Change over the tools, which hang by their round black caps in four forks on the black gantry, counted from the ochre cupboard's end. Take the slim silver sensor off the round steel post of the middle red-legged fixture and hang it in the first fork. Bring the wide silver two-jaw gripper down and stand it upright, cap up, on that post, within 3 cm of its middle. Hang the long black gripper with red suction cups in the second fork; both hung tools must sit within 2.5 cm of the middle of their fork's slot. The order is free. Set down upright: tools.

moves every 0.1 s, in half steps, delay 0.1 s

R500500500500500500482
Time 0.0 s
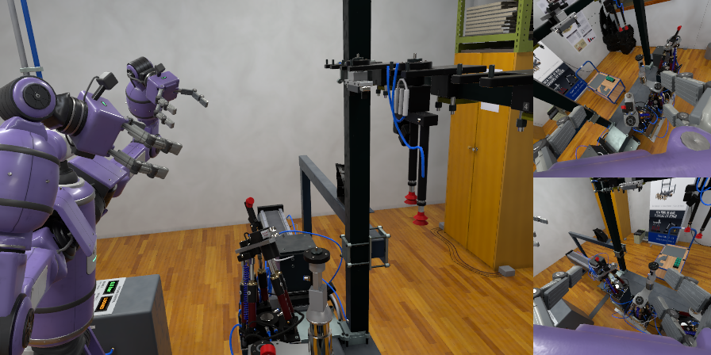C516 R445541458560545566556536425128e396589382 L441541582570554453437517425128e381578654

R506508502
R516518504498500500500
R530536507494500500500
R544552509492500500500
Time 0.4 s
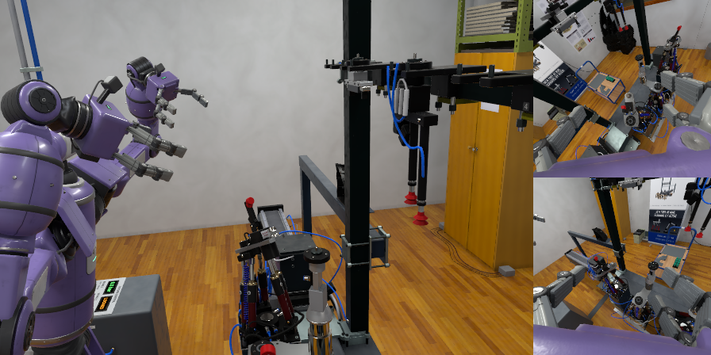C516 R447544459560546565556535425115e397590382 L440541582570554453437517425128e381578654

R558568514490500500500
R570584516488500500500
R578594516486498498500
R580596518486498498500
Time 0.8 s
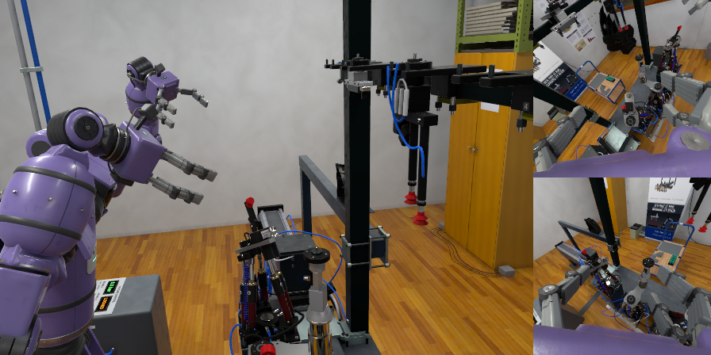C516 R461560462560551562556528422110e398596382 L441541582570554454437517425128e381578654

R580596518486500500500
R580598518484500500500
R582598518486500498500
R582598518486502498500
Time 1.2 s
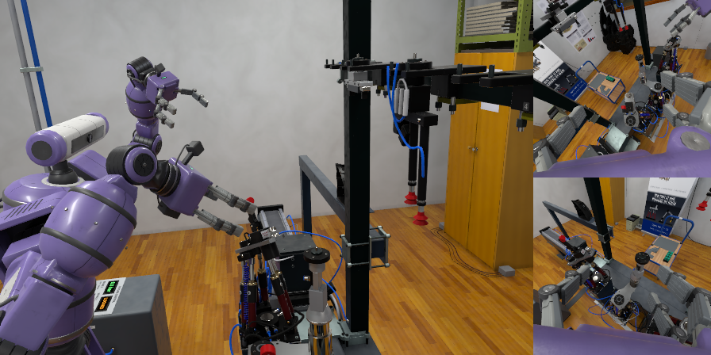C516 R478582466559558556558518420110e399600382 L441541582570554454437517425128e381578654

R582598516486502498500
R582596516486500498500e536498513
R580594516486500498500e550518519
R576590516486500498500e557538526
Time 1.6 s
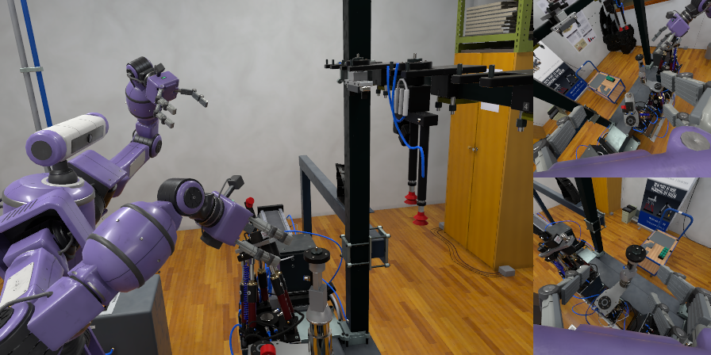C516 R496604470559563550558509419110e404598384 L440541582570554454437517425128e381578654

R566578516488500498500
R554562513490502498500
R538542507494502498500
R520524503
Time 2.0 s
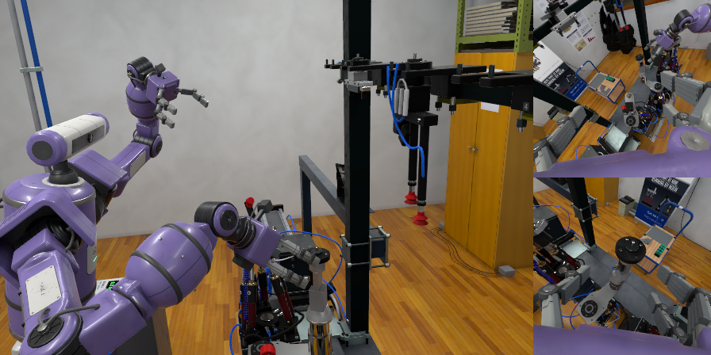C516 R510620474560566545559502419110e415606390 L441541582570554454437517425128e381578654

R510510500498502500500
R506504500
R504504502
R504504502
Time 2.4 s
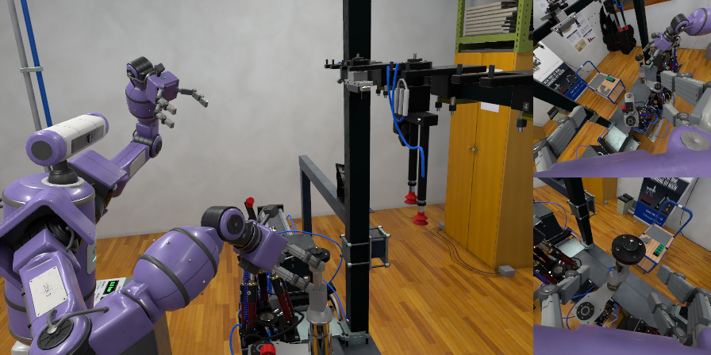C516 R512623474560567543558501419110e418609391 L441541582570554453437517425128e381578654

R502502500
R502502500498500500500
R502502500
hold
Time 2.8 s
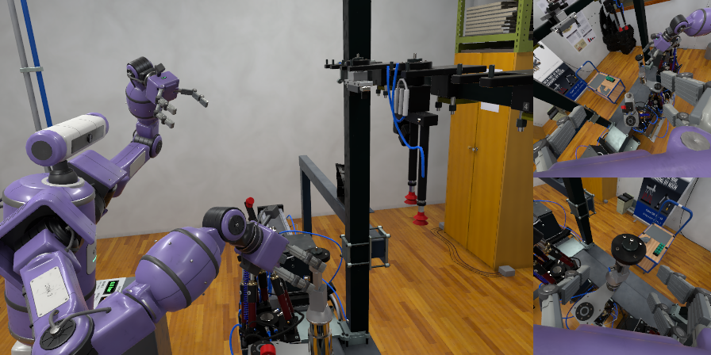C516 R513623474560567543558500419110e418609392 L441541582570554453437517425128e381578654

hold
R500502500502500498485
R504508502504500494500
R508514504506500490500
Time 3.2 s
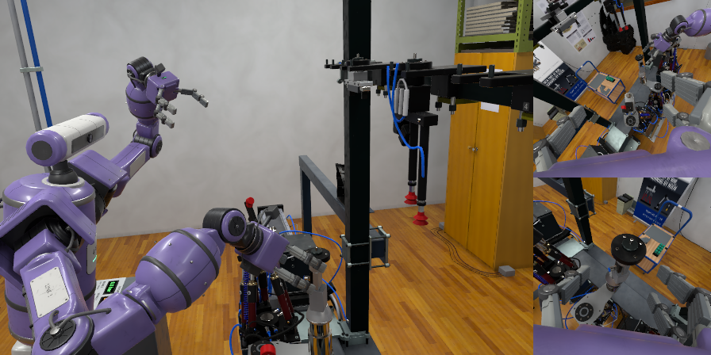C516 R513624474561566544558500419110e418609392 L441541582570554453437517425128e381578654

R512524506512500484500
R514532510517500476500
R516538512519500472500
R518540510521500473500
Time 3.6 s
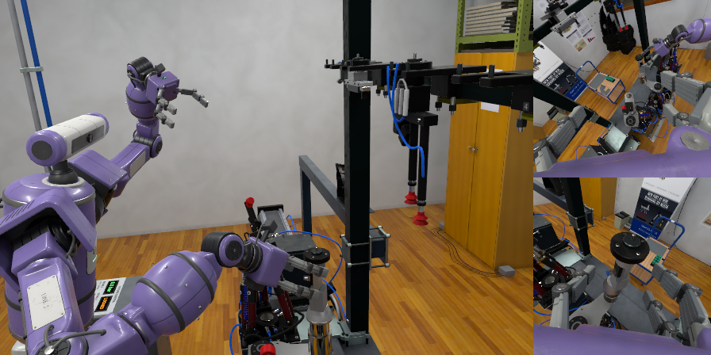C516 R516629476569552549558500419095e414617391 L441541582570554453436517425128e382578654

R518542510521500473500
R518540510519500472500
R518536512515500476500
R518532512512500482500
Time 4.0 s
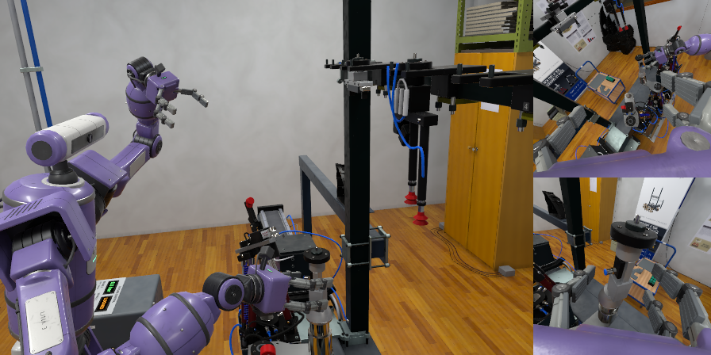C516 R520638479577530556559500419095e407634393 L441541582570554453436517425128e381578654

R520528513508500488500
R520524515504500494500
R518520512502502498500
R514514510
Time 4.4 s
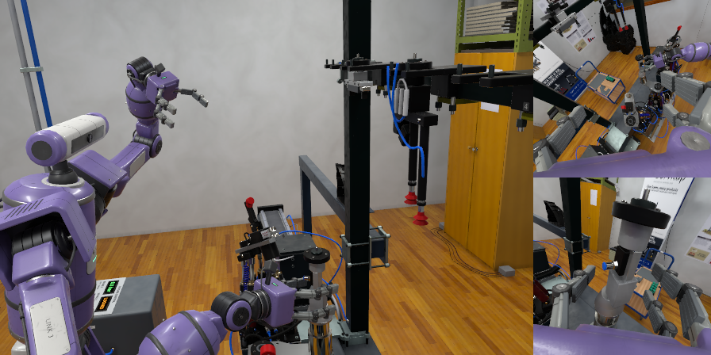C516 R524644482579521558559500419095e406644398 L441541582570554453437517425128e381578654

R508508506500500500500
hold
hold
R498500498500500500460
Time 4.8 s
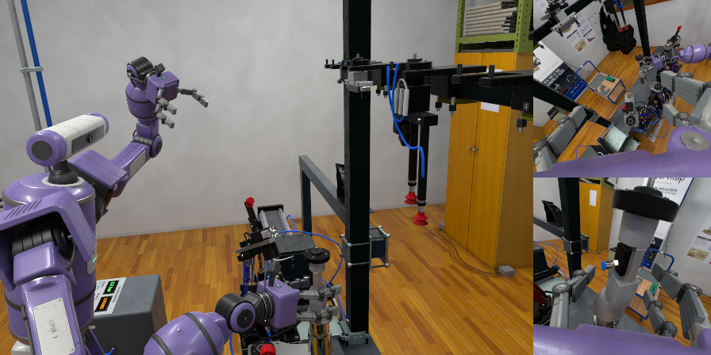C516 R525645483579520557559500419095e407646401 L441541582570554453437517425128e381578654

R500500500500500500460
R500500500500500500460
R500500500500500500460
R500500500500500500460
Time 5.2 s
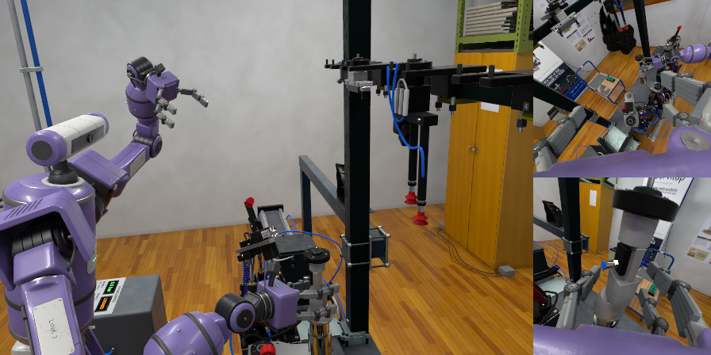C516 R525645483579520557559500419069e407646401 L441541582570554453437517425128e381578654

R500500500500500500460
R500500500500500500490
R498502500500500502490
R498500498500500500490
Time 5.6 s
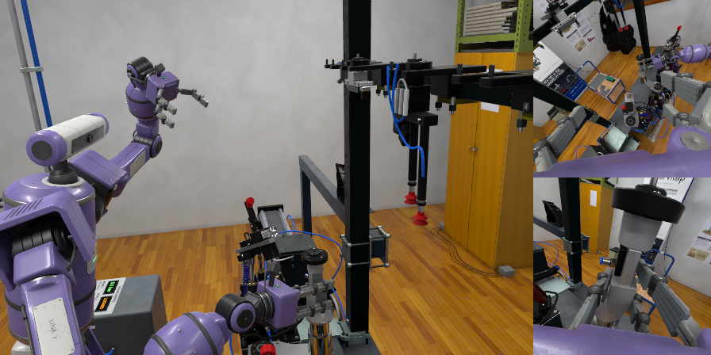C516 R525645483579520558559500419035e407646401 L441541582570554453437517425128e381578654

R500500498500500500490
R500500498500502500490
R500500500500500500461
hold
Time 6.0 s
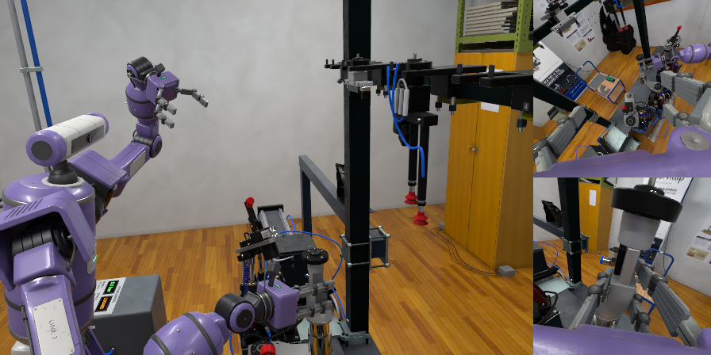C516 R525645483580520557558500419035e407646401 L441541582570554453437517425128e381578654

hold
hold
hold
hold
R498480500
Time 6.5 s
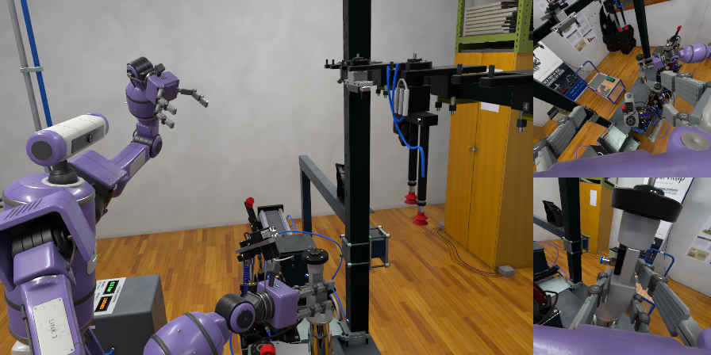C516 R525645483579520558559500419035e407645400 L441541582570554453437517425128e381578654

R496456500e506486494
R494424504e514474490
R492406508e522468493
R493398520e534472503
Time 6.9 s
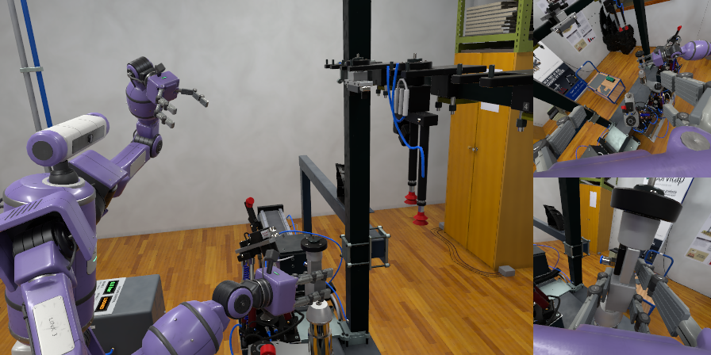C516 R524635483579521557559500419035e409643399 L441541582570554453437517425128e381578654

R497396536500502500500e548476515
R503408554e561484532
R504414568502502498500e569490544
R506424576
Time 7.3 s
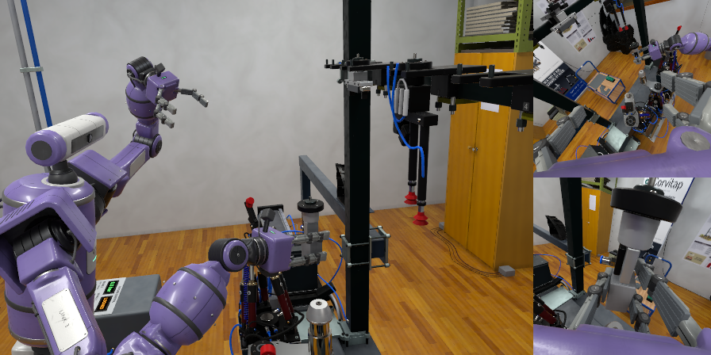C516 R524614492580521556558500418035e419637403 L441541582570554454437517425128e381578654

R508428580500502498500
R510428582
R508430584
R508430584500502500500
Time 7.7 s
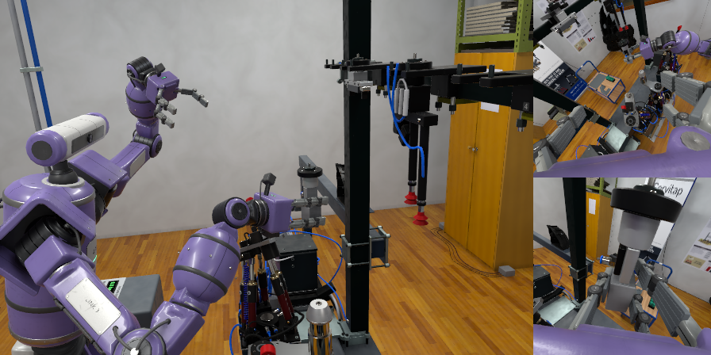C516 R526598510581520555556500417035e436634416 L441541582570554454437517425128e381578654

R508430582
R508430582502502498500
R508432582
R508432582500502498500
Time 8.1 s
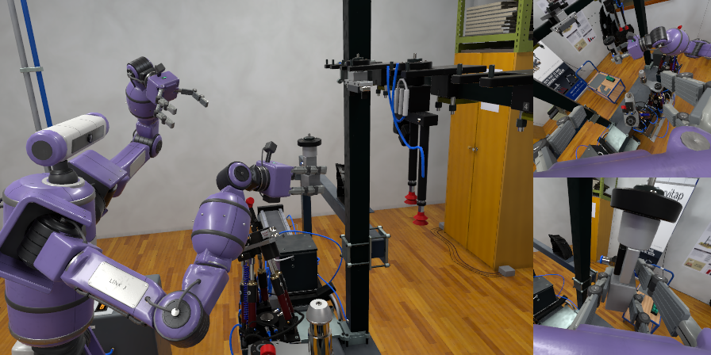C516 R528583529582520554555500416035e451626434 L441541582570554454437517425128e381578654

R508430582
R508430584500502500500
R508430582
R508430582500502500500
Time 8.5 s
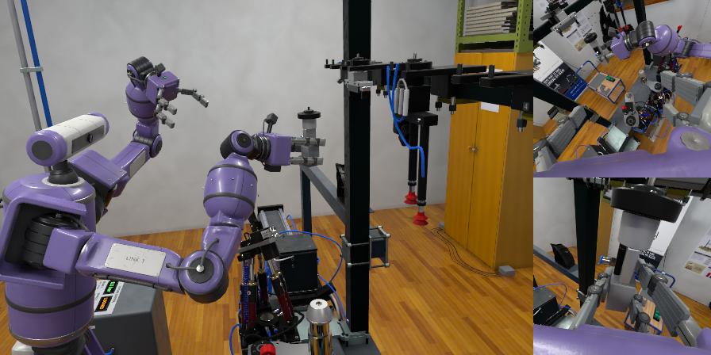C516 R531568548583521552554500416035e461613453 L441541582570554454437517425128e381578654

R510430580502502498500
R508430580502502498500
R508432582
R508430582500502498500
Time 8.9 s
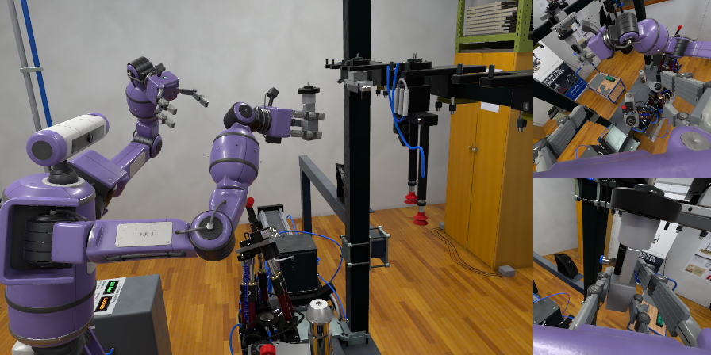C516 R533553566583521551552500415035e465598472 L441541582570554454437517425128e381578654

R508434578
R506442568500502498500e484422558
R507452554502502498500e483428542
R505466532e487456528
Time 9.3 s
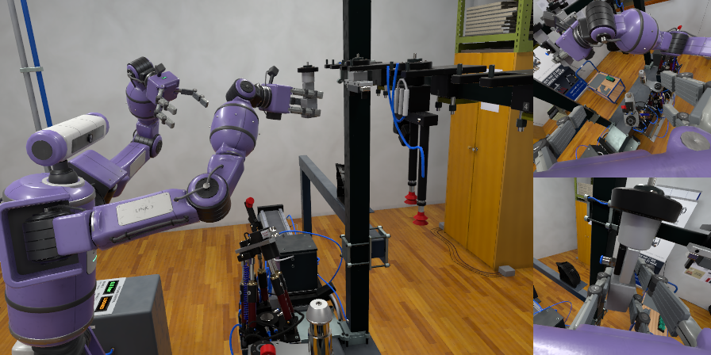C516 R534539583584521549551499414035e462581489 L441541582570554454437517425128e381578654

R504482516
R504492504
R502494500500500500500
R500496500
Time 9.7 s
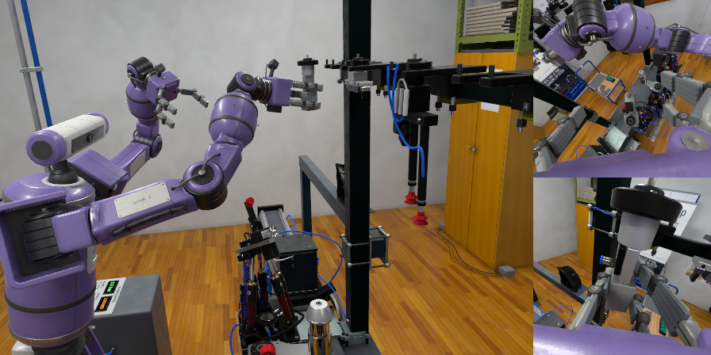C516 R535536587584520550551500414035e460575493 L441541582570554453437517425128e381578654

R498494504
R500494504
R500496502
R500496502
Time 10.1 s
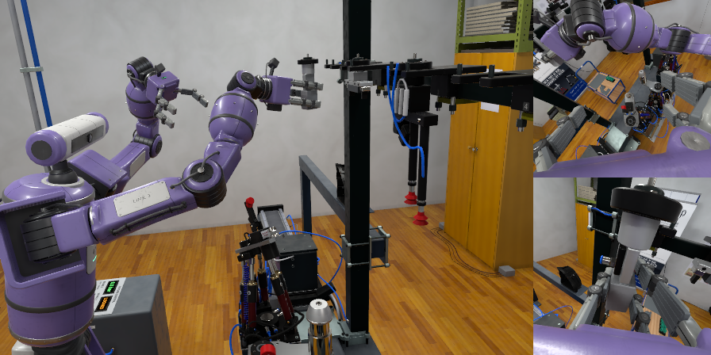C516 R535535588584520550551500414035e460574494 L441541582570554453437517425128e381578654

hold
R498496502
hold
hold
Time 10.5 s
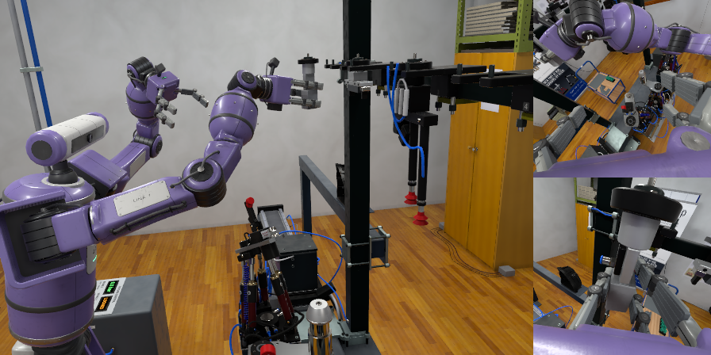C516 R535535588584520550551500414035e460573495 L441541582570554453437517425128e381578654

hold
R518498502
R536500505
R544502507
R544500507
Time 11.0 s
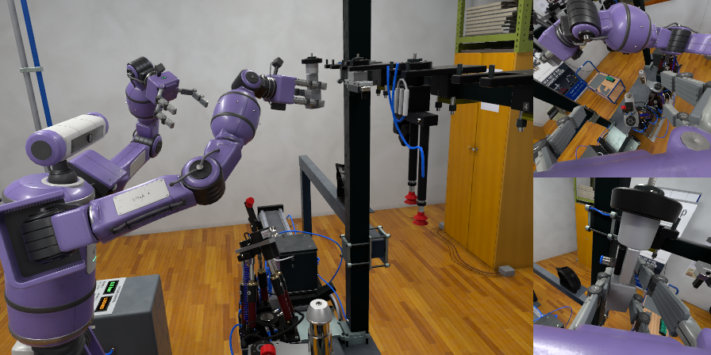C516 R539535589584521550551500414035e459572497 L441541582570554453437517425128e381578654

R540496505
R536496503
R534496501
R534496503
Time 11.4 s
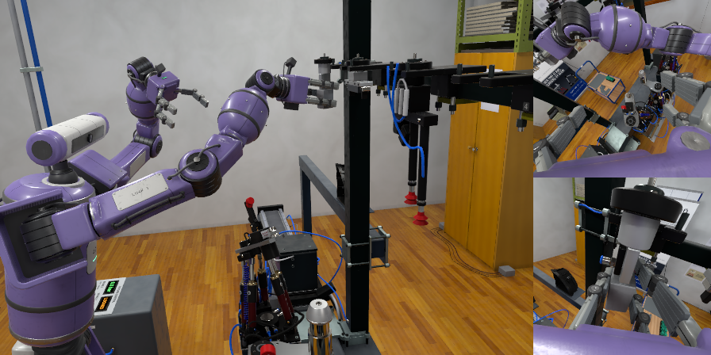C516 R549535591584521550551500414035e456569502 L441541582570554454437517425128e381578654

R536496505
R536496505
R530498503
R520500501
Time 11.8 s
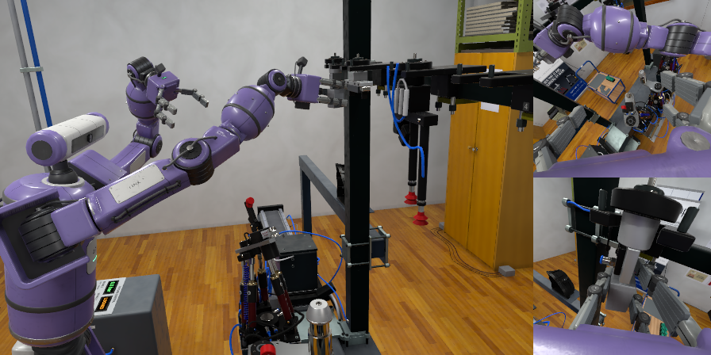C516 R558536592584521550551500414035e450562510 L441541582570554454437517425128e381578654

R510506498e481486524
R502508498e510512494
Re514514488
R502504498
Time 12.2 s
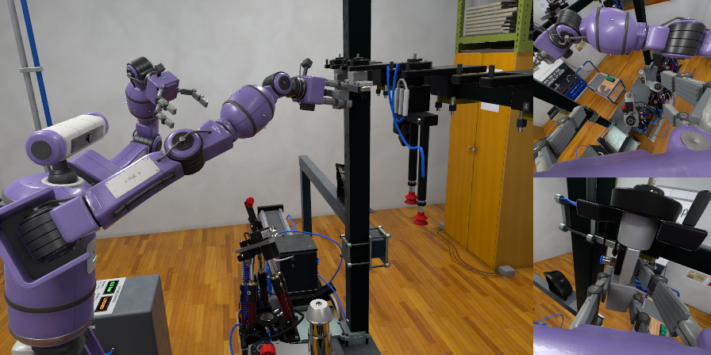C516 R560537592584520550551500414035e447559515 L441541582570554453437517425128e381578654

hold
hold
hold
R500498498500500500500
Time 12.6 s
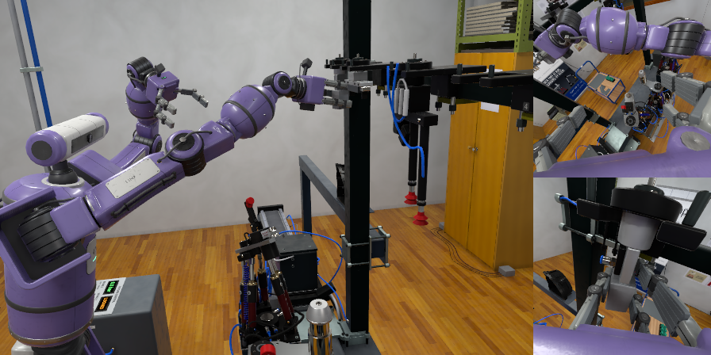C516 R560537592584520550551499414035e447559515 L441541582570554453437517425128e381578654

hold
hold
hold
hold
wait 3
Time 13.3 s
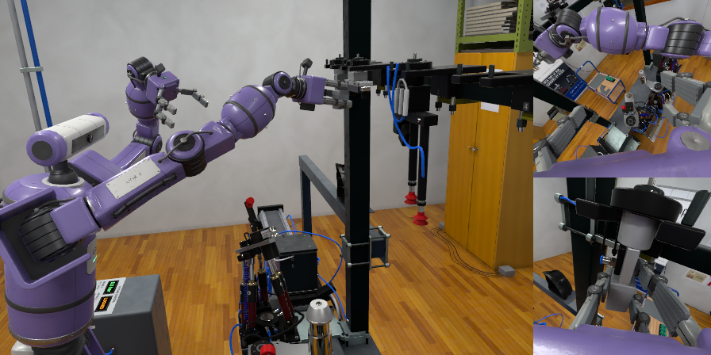C516 R560537592584520550551499414035e447559515 L441541582570554453437517425128e381578654

R500498500500500500520
R500500500
hold
hold
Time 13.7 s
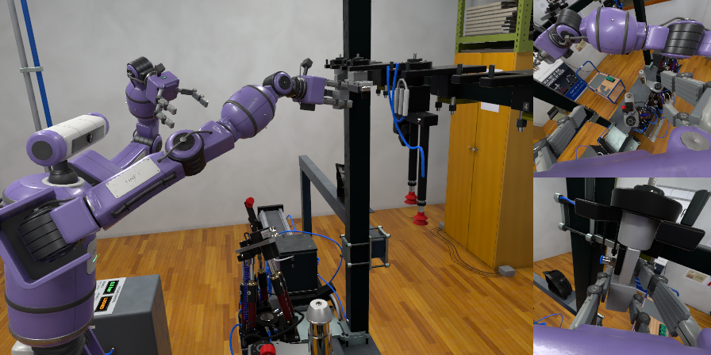C516 R560537592584520550551499414039e447559515 L441541582570554453437517425128e381578654

hold
hold
hold
hold
R498498500
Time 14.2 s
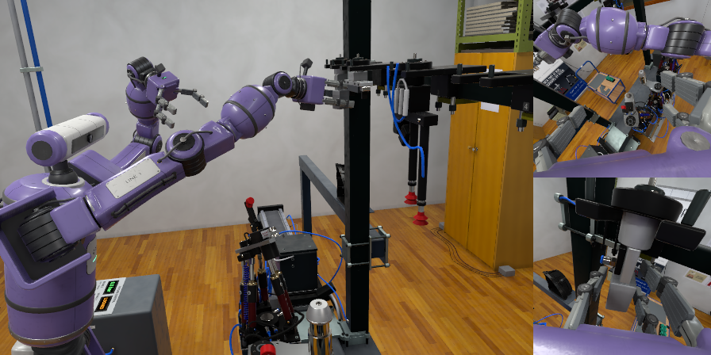C516 R560537592584520550551499414055e447559515 L441541582570554453437517425128e381578654

R486500494
R474506485502500500500
R467510473
R449506467
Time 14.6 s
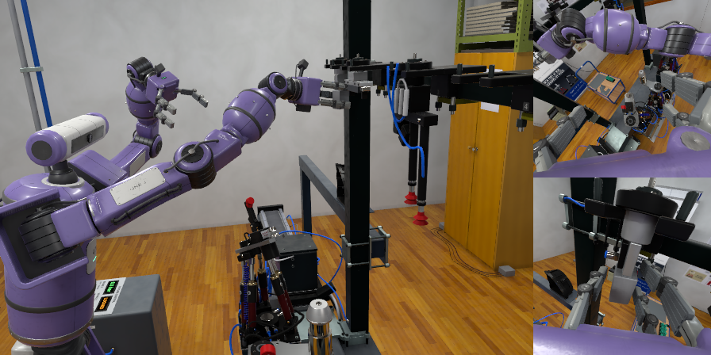C516 R556538590585520549550500414055e453566507 L441541582570554453436517425128e382579654

R437502458506502502500
R439498448516506504500
R458494441530508507505
R480492435544512509500e515542444
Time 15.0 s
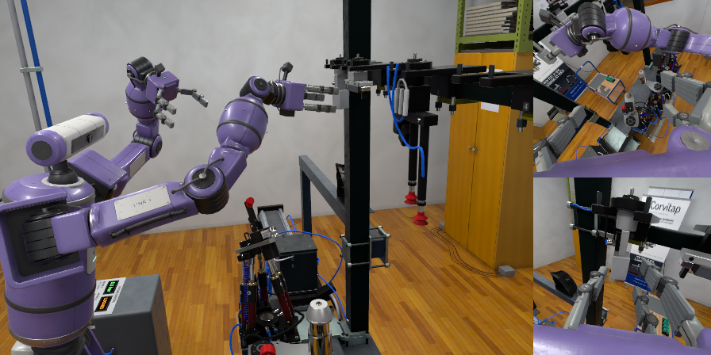C516 R544537579586517548548509412055e461576490 L440541582570554453436517425128e382579654

R494490434552516511500e511528448
R500484436554518513500e507514448
R500486436556518513500e505510452
R500484434556518511500e503510456
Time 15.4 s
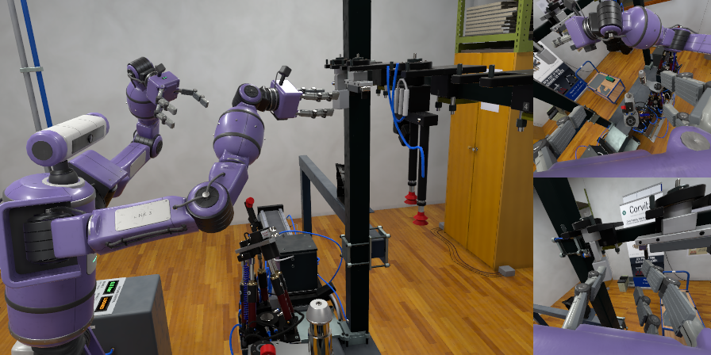C516 R542535565590507542534546418060e464583478 L441541582570554453436517425128e382579654

R500484434556518511500e501500456
R502488436556518511500e499488454
R502486436556518511500e495478452
R500484436556516511500e493472456
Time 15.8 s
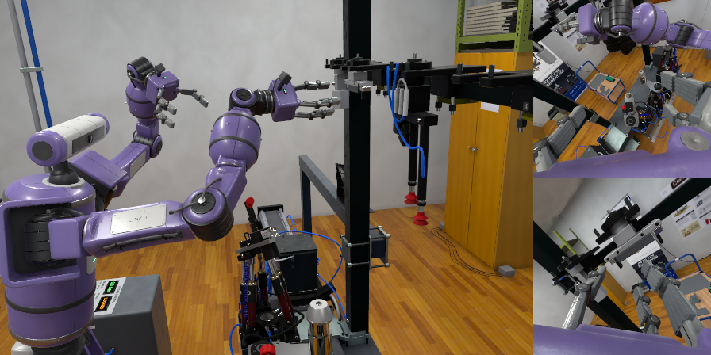C516 R542532551595499531519579442060e465584468 L441541582570554453436517425128e382579654

R500486438554516511500e491468458
R500488438552516513500e491466462
R502490442548516511500e495480476
R501492454542514509500e498498492
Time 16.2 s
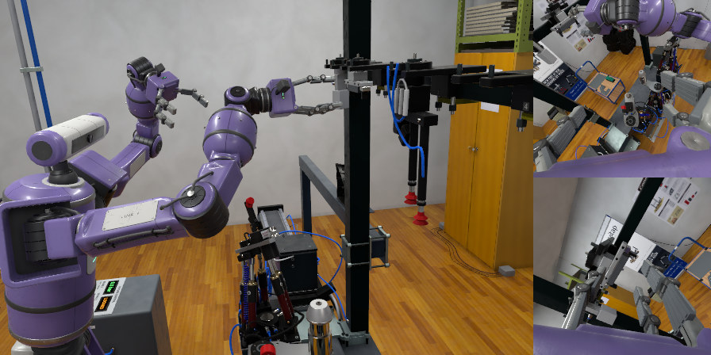C516 R542529536598498518506597478060e463577458 L441541582570554453436517425128e382578654

R501492468530510507500e500506502
R499494480518506504500e500504504
R500498488510504502500
hold
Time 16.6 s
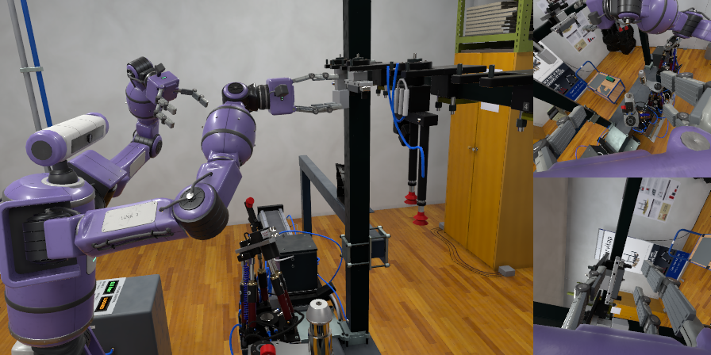C516 R542528530599500511501600498060e463578457 L441541582570554453437517425128e381578654

R502502496502502502500
R500500498
R498498498502500500500
hold
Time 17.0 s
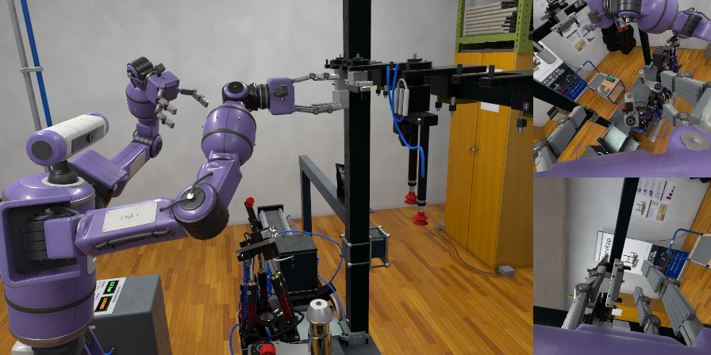C516 R542528529599500510500600499060e463578458 L441541582570554453437517425128e381578654

R500500498502500500500
hold
hold
hold
R500500500
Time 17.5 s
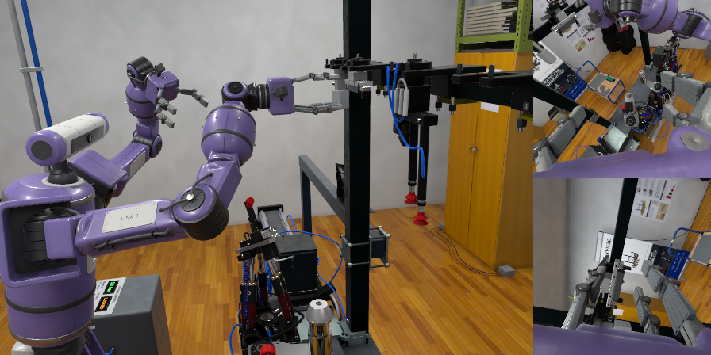C516 R542528529599500510500600501060e463578457 L441541582570554453437517425128e381578654

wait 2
R520498503
R538496503
R548496505
R550494507498500498500
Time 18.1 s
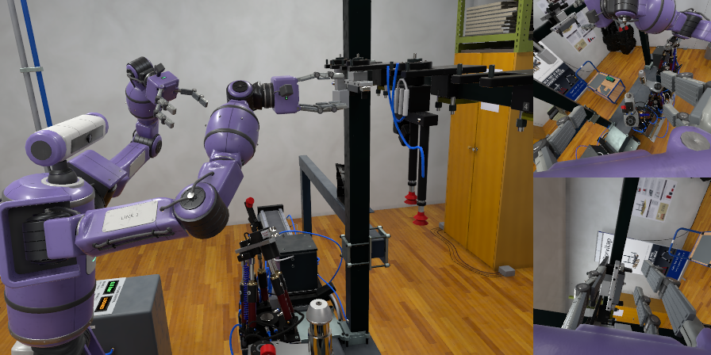C516 R546527529599500510500600501060e463578459 L441541582570554453437517425128e381578654

R546494505e502488518
R538496503e500488514
R536500503e500492516
R534498505e500490518
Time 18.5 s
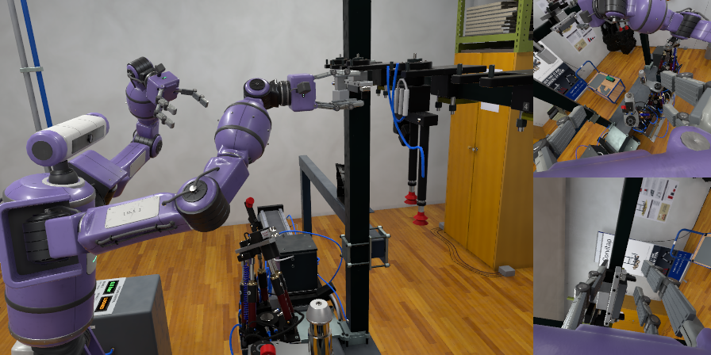C516 R557527530600500510500600500060e463576463 L441541582570554454437517425128e381578654

R528502505e500490512
R518500502e498488504
R508498500
hold
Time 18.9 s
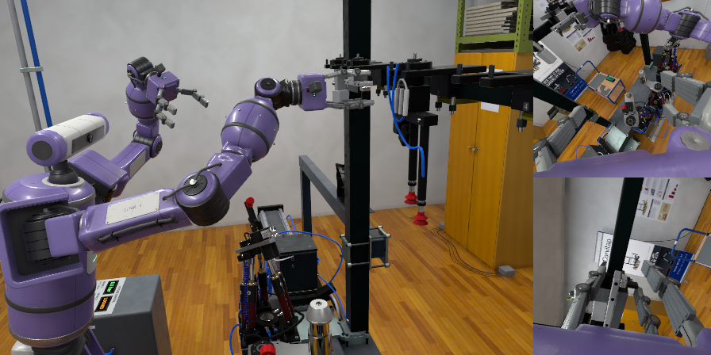C516 R563527531599500510500600500060e463573466 L441541582570554453437517425128e381578654

hold
R500502500500500500460
R500500500500500500460
R500500500500500500460
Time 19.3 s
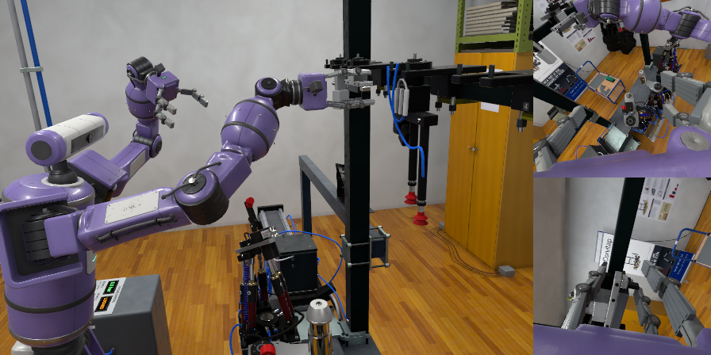C516 R563526531599500510500600500060e463573466 L441541582570554453437517425128e381578654

R500498500500500500460
R500500500500500500460
R500498500500500500470
hold
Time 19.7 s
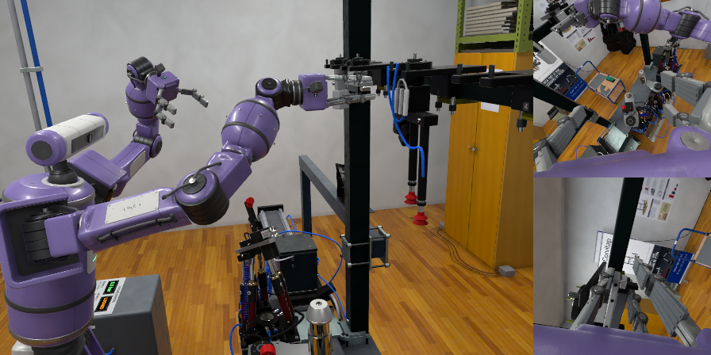C516 R563527531599500510500600500030e463573466 L441541582570554453437517425128e381578654

hold
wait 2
R500496498
hold
hold
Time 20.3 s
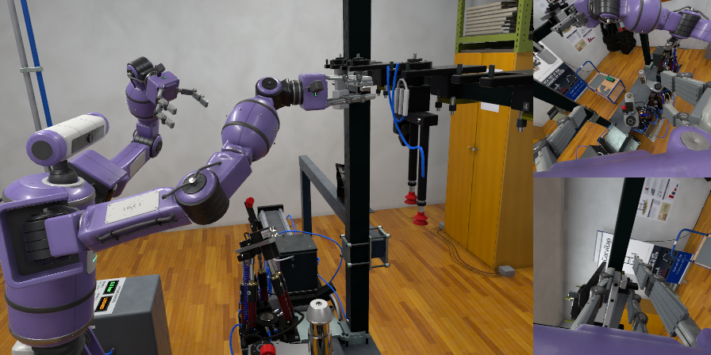C516 R563527531599500510500600499029e463573466 L441541582570554453437517425128e381578654

R498496500
hold
R496494500
R492492500
R482488498
R466490497
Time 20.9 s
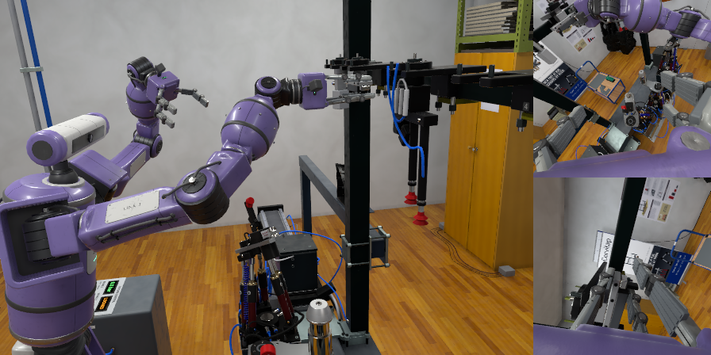C516 R562526531599500510500600498029e462572466 L441541582570554453437517425128e381578654

R452492495
R444494495
R442496494
R438508494
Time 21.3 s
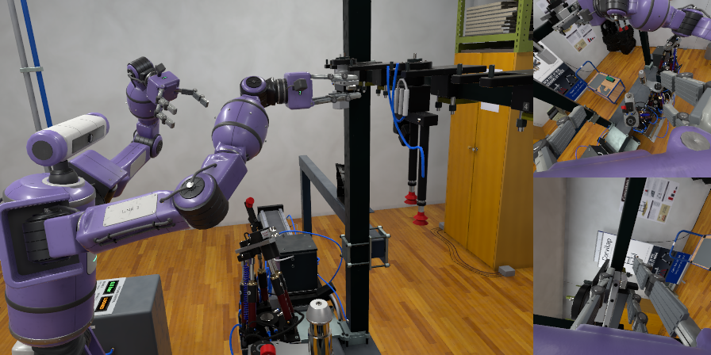C516 R552525530599500510500600498029e462573461 L441541582570554453436517425128e381578654

R436528492e499520464
R443548478504498500500e497534446
R455566463504494500500e492550430
R473578447504492500500e484562418
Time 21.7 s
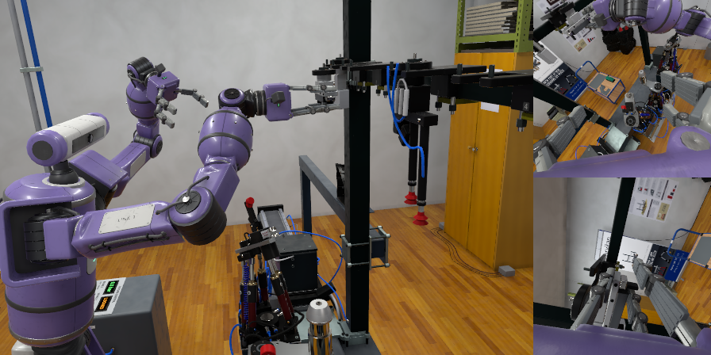C516 R539533526599500512500600498029e462578452 L441541582570554453436517425128e382579654

R490580438504490500500e476564413
R500584436504490502500e468566413
R502582438504490500500e462562415
R502580438504490500500e454556417
